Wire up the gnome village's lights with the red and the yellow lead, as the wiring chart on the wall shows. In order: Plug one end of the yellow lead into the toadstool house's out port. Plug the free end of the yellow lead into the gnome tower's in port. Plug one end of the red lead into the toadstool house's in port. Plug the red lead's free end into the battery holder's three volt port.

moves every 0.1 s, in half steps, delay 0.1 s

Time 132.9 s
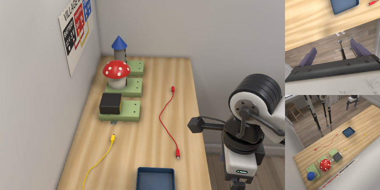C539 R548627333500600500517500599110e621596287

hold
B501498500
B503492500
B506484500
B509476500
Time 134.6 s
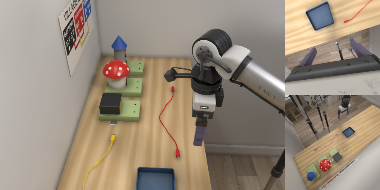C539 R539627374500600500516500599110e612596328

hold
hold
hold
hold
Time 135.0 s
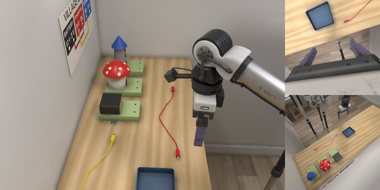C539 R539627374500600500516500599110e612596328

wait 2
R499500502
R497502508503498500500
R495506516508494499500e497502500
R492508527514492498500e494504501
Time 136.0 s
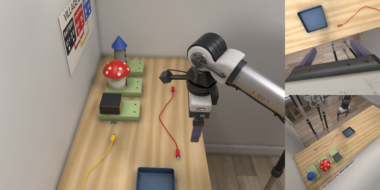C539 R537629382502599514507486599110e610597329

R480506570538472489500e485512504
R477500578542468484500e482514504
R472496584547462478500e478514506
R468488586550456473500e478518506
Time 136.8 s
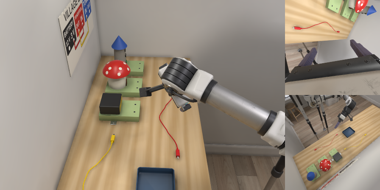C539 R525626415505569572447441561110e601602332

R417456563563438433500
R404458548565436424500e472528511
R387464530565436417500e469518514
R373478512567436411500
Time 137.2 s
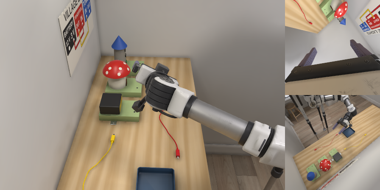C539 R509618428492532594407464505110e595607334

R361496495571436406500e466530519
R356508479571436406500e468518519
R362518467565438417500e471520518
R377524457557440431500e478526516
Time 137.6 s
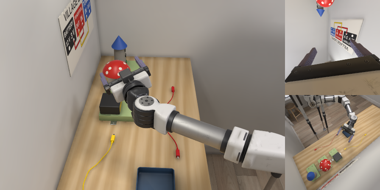C539 R481616429459502591416537461110e587611338

R395532456547440445500e483520512
R415540456533442452500e487518510
R433556459525446451500
R450570463520452447500e486520512
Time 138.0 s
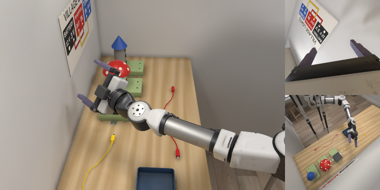C539 R458623420425500566461580455110e583615342

R472592471515456441500e486518512
R494614475517460430500e486514512
R507628470535454416500e485510514
R514630465558444406500e478508519
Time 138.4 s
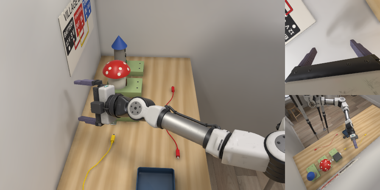C539 R452642413413529540513591462110e580618344

R514612461570436410500e478504519
R513588460573432423500e481494516
R513570462569428432500e481494516
R516558469565426437500e481492516
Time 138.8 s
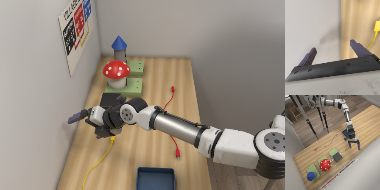C539 R455665406429565528570568522110e576619348

R518550479564426438500e481490516
R522542481560426440500e485492514
R526536489555428441500e484496515
R526530495552428441500e486496515
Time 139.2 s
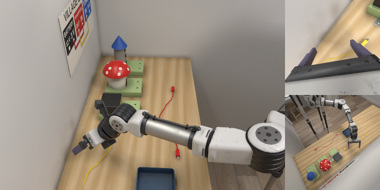C539 R459676400448581528560512579110e573618351

R526524499549428442500e482494517
R526516502545432444500e486498515
R526510505542434444500e486500515
R526504509538438446500e484496515
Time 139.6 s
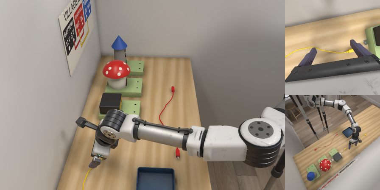C539 R464681400467588535507465593110e570617354

R522498511537440448500e485494514
R520494513533444450500e489496512
R518488513530448450500e486500515
R518486513528452453500e486498512
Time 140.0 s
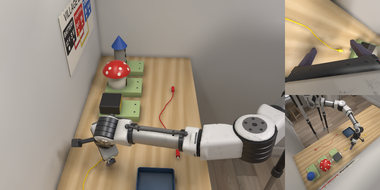C539 R469681402483587547451451572110e567616356

R515484514526456455500e489496512
R512482514522460457500
R510480513520464460500
R509480512519468464500
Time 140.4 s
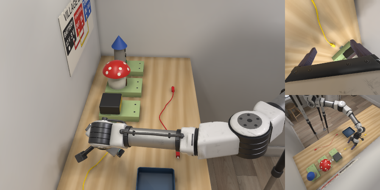C539 R473678405493581558417463542110e565616359

R507480510518472466500
R506480509516476469500e490494510
R506482509513480472500
R504484505510482477500
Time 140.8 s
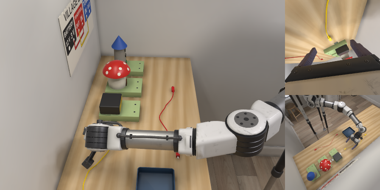C539 R474673407499574567403482519110e564616361

R504488505510486480500
R502490504509488484500
R502490504507492488500
R500492503503494492500
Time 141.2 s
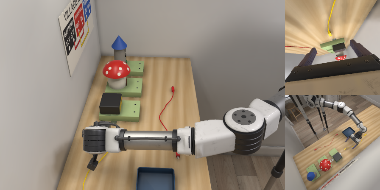C539 R475671408502569572400496506110e563616362

R500496503501496496500
hold
hold
R500502500500502500460
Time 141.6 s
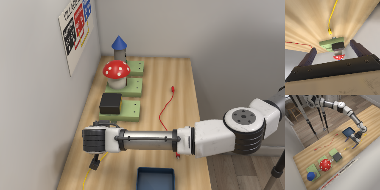C539 R475670409502568573400500503110e563616362

R499508504500502500460
R500518510500502500460
R502526517500504500500
R504532518500504500460e492510511
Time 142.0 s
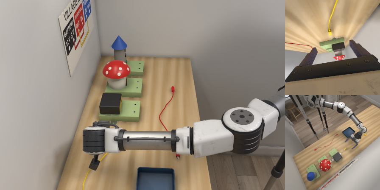C539 R475671410503568573400500504099e562617363

R504538521500504500460
R503540522500506500460
R503542522500506500500
R503540520500504500500
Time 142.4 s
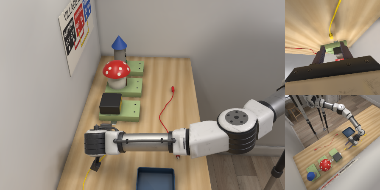C539 R476679414506568573400500508041e561620366

R502536517
R500528513
R500522507
R499516504
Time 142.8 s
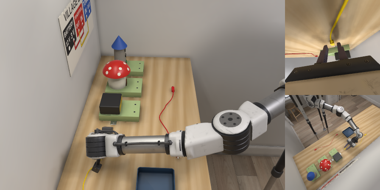C539 R476686418508568573401500510030e560625369

R500510503
hold
hold
hold
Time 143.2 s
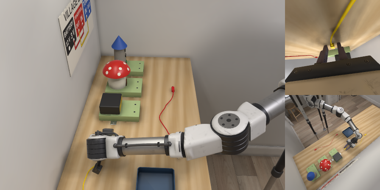C539 R476689418507568573401500510030e559626370

R500504500
R500508500
hold
hold
R499504504
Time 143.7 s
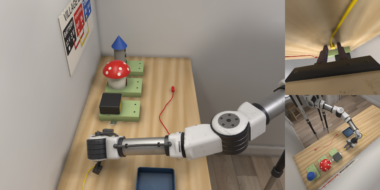C539 R476689418507568573400500510030e559626370

R500500507
R500502507
hold
hold
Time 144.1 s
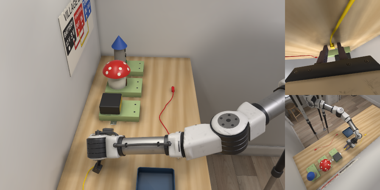C539 R476689419508568573400500510030e559626370

R502504501500500500470
hold
hold
hold
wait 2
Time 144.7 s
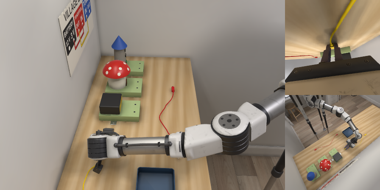C539 R477689419507568573400500510012e560626370

R499492502498502503500
R499470502495506506500e497472490
R497444500492510511500e499452484
R496426499484516518500
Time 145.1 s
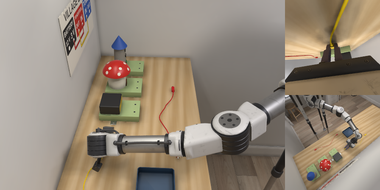C539 R477687419508569572401499512012e560624369

R493422500480520523500
R489420502479522524500
R492438501483518520500
R496468502
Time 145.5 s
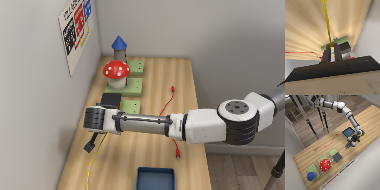C539 R475671419505579561404486526012e560611366

hold
R498500499500500500500
hold
hold
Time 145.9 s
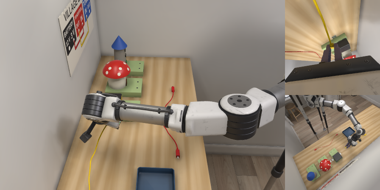C539 R474667419504581558406483530012e560608366

R501484506496506505500e502478501
R504466515490510510500
R515458534484516518500
R527466550482520521500
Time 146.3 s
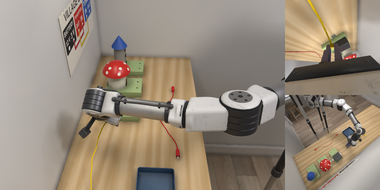C539 R474663420503583555408481534012e560604366

R535474559480522523500
R539478562479522524500
R540482563479522524500e512442501
R541484561479522524500e507440510
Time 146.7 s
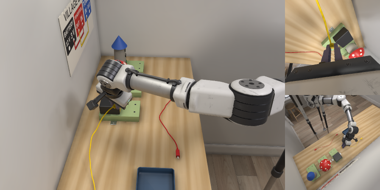C539 R481657432496590543419472551012e562594364

R542486564479522524500e505442516
R542490564479522524500
R542494564480522523500e496468522
R542498564480522523500e490492520
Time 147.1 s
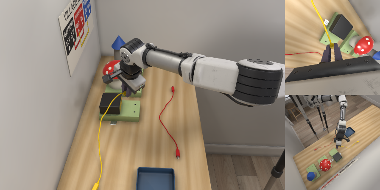C539 R490654445485594530434468568012e564582367

R539500564479522524500e486500522
R539504564479522524500e481502528
R541506566478522523500e478502536
R541512566478522523500e476508539
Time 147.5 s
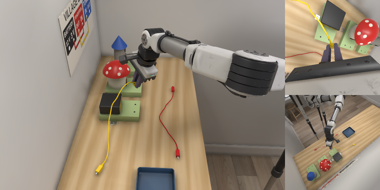C539 R498654458472594520452469582012e561580372

R539516564479522524500e472514547
R537518563479522524500
R537522563479522524500
R535526564479522524500
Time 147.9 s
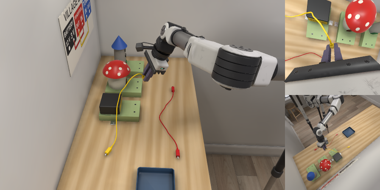C539 R506657472459590511471475593012e556582381

R527536558479522524500
R514544551479522524500e478506576
R496552539479522524500e480516570
R474550531480520523500e484518558
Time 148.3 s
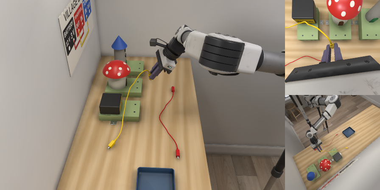C539 R512664484444583506490487599012e551582397

R456540519483518520500e488522543
R446526512487514518500e492518531
R450516507493508510500e495514516
R462510504e497510508
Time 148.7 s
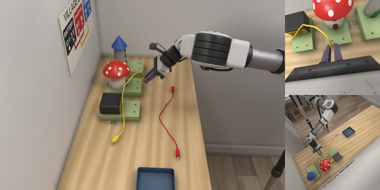C539 R504673489433574504504499600012e548586407

R477504500
hold
R500498500
hold
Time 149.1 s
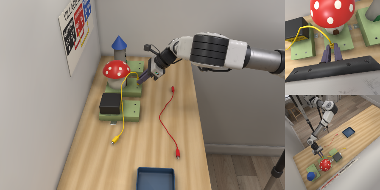C539 R498674489432573504506500600012e548588408

hold
hold
hold
R494504498
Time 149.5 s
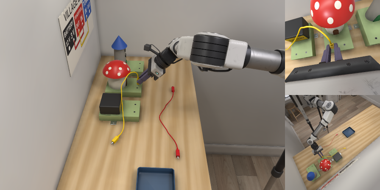C539 R498674489432573504506500600012e548588408

R488506496
R490510497
R496510499
R500512500
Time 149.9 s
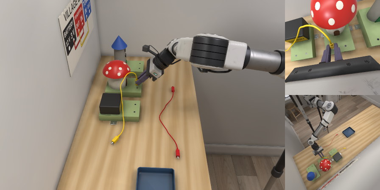C539 R497675489432573504506500600012e547589408

R500516500
R500518500
R500520500
R500528500
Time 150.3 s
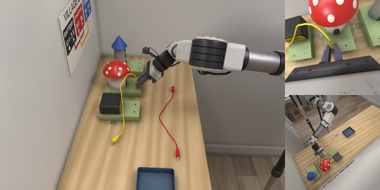C539 R497677489432573504506500600012e547591408

R498534499e498514503
R497528500e498512506
R497518500e499506502
R497508500e500500500
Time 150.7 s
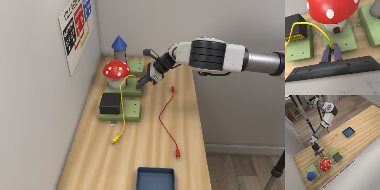C539 R497679489431572504506500600012e547592409

R497498500e501494498
R497496500
hold
hold
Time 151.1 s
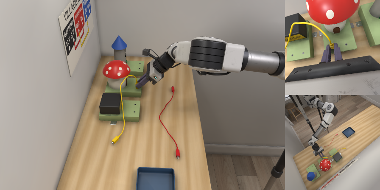C539 R497679489433574503506500600012e547591409

R497496500500500503518
hold
hold
hold
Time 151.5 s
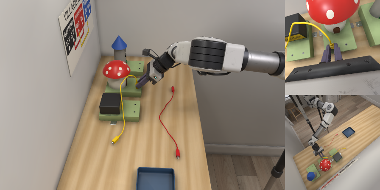C539 R497679489432573504506500600016e547591409

hold
hold
R508490499498504499500
R521472498494508498500
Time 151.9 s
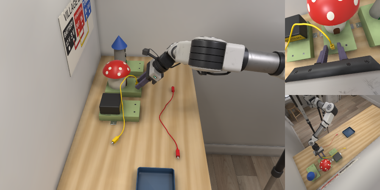C539 R497678489432573504506500600030e547591409

R530460497488514496500
R531460496480520493500
R529464492474526491500e510470487
R528466486471528488500e508482479
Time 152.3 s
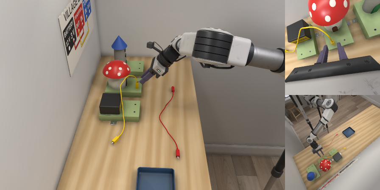C539 R502670488435576504518510598030e549584407

R526470479471528488516e506498469
R522472471473528490500e505504464
R518478466473528490500e508492466
R514484461473528490500e507498468
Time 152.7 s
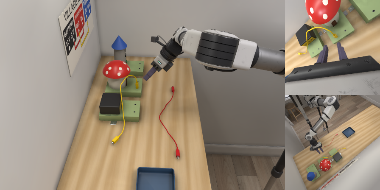C539 R508664483442582500539527588030e550582401

R510488457473528490500e506504465
R508496453473526490500
R503500452473526490500e509496472
R502502454473528490500e506510469
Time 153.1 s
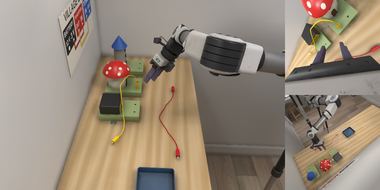C539 R510662474448585494557540572046e552581394

R500504453473528490500e507506470
R500504453473528490500
R499504452473528490500
R498504453473528490500e506504479
